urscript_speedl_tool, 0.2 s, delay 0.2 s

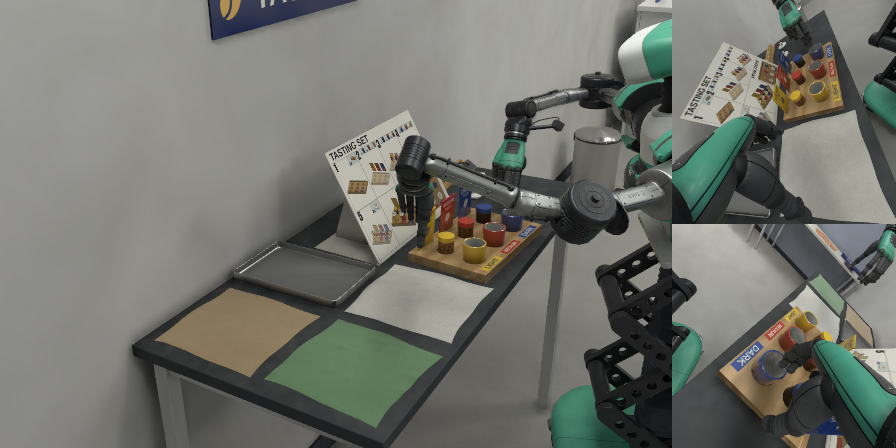R 443 756 1795, -1 100 0, -40 0 -92, 66, tips 15 5 125, 24 86 126, 6 86 126, -10 40 66, -21 40 59. L 159 655 1374, 0 100 1, -16 0 -99, 96, tips 15 12 123, 21 -106 124, 4 -106 125, -13 -107 122, -28 -104 102. Base. Camera 1676, -1 42 91, 100 3 0

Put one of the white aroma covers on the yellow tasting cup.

speedl(in_tool([-0.093, -0.158, 0.007, -0.01, -0.01, 0.21]), a=5) # right
rq_move(148) # right
set_thumb([0.000, 0.027, 0.000]) # right
set_index([0.000, -0.005, 0.000]) # right
set_middle([0.000, -0.004, 0.000]) # right
set_ring([0.000, 0.000, 0.000]) # right
set_little([0.000, 0.000, 0.000]) # right
speedl(in_tool([0.000, 0.000, 0.000, 0.00, 0.00, 0.00]), a=5) # left
rq_move(0) # left
set_thumb([0.000, 0.000, 0.000]) # left
set_index([0.000, 0.000, 0.000]) # left
set_middle([0.000, 0.000, 0.000]) # left
set_ring([0.000, 0.000, 0.000]) # left
set_little([0.000, 0.000, 0.000]) # left
set_base([0.000, 0.000, 0.00])
